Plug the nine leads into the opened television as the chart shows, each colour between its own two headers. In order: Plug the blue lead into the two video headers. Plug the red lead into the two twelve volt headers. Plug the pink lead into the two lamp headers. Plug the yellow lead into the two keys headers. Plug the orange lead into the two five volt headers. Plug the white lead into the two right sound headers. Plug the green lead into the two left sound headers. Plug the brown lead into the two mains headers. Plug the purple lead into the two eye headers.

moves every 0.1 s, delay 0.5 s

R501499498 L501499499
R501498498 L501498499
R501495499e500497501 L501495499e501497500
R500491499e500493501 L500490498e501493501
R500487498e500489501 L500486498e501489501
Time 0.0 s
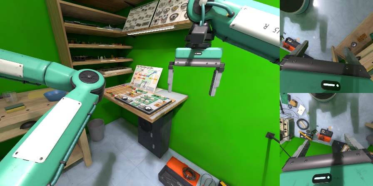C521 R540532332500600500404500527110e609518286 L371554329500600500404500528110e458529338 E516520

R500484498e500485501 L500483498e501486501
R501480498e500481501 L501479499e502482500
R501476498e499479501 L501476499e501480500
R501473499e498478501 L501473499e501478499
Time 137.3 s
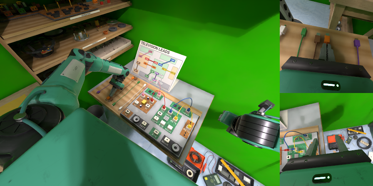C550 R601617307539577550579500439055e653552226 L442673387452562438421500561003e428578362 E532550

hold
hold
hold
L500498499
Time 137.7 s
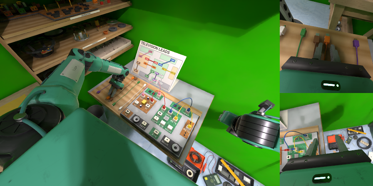C550 R601617307539577550579500439055e653552226 L441673387452561438421500561025e428578362 E532550

L499497498
L498498496
L497499494
L497499494
L497498495
L497498495
L496499495
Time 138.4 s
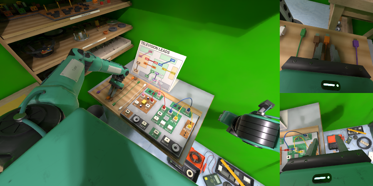C550 R601617307539577550579500439055e653552226 L441672387452561438421500561025e428578362 E532550

L496499494
L497499494
L497499495
L497499495
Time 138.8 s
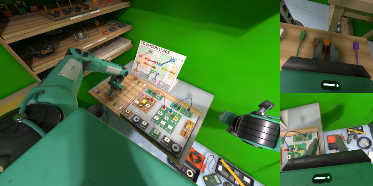C550 R601617307539577550579500439055e653552226 L440672385452561438421500561025e425577362 E532550

L497499494
L498499495
hold
L500501499
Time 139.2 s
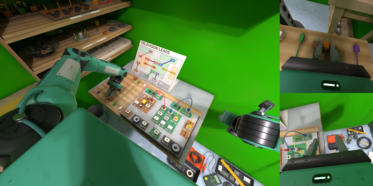C550 R601617307539577550579500439055e653552226 L438672383452561438421500561025e423576361 E532550

L499503499
L499503499
L500499499
hold
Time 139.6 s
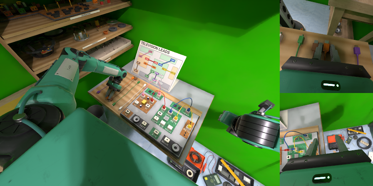C550 R601617307539577550579500439055e653552226 L437672381452561438421500561025e421576361 E532550

hold
hold
hold
hold
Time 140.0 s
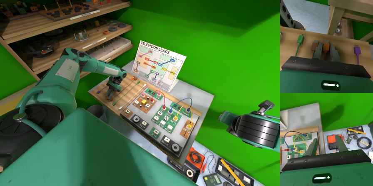C550 R601617307539577550579500439055e653552227 L437673382452561437421500561024e421576361 E532550

L499499498500500500476
hold
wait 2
L500499499
hold
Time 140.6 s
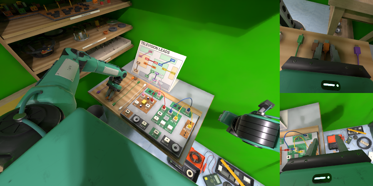C550 R601617307539577550579500439055e653552226 L437673382452561438421500561025e421576361 E532550

hold
L500493499501500499500
L500486499
L500478499502500498500
L502473501504500497500
L507468507508500494500
L513464514513500490500
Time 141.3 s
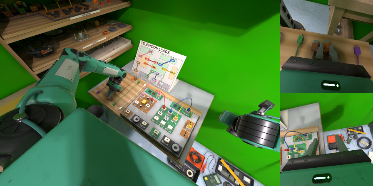C550 R601617307539577550579500439055e653552226 L437673381452561437421500561017e421576361 E532550

L521461524517500486500e480473494
L527460532519500485500
L532463539519500485500
L534467542518500486500
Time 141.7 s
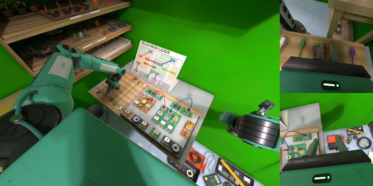C550 R601617307539577550579500439055e653552226 L437665382454565440421500561017e415570359 E532550

L536470543517500487500e508490504
L536473542516500488500e513490506
L537474540515500488500e515493507
L535474538514500489500e516495507
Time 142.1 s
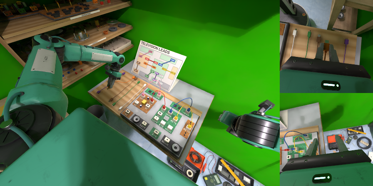C550 R601617307539577550579500439055e653552226 L444651390465582455421500561017e405559356 E532550

L529473531512500491500e514494506
L521472523509500494500e511493504
L513471514506500496500e508491503
L507472506503500498500
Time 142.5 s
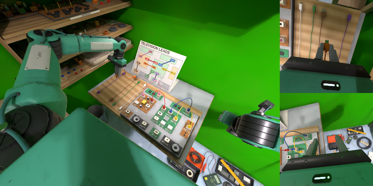C550 R601618307539577550579500439055e653553226 L461637411485597481421500561017e407555357 E532550

L502471501
L499470498
L501466494
L505461489
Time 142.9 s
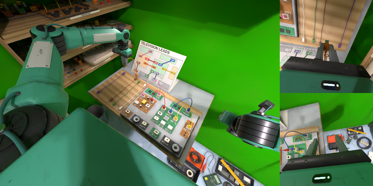C550 R601617307539577550579500439055e653552226 L473625425498600498421500561017e411551359 E532550

L508452482e499483497
R499499499 L511445476e499479496
R491499501 L515440471e501477496
R482499504 L518440467e503478496
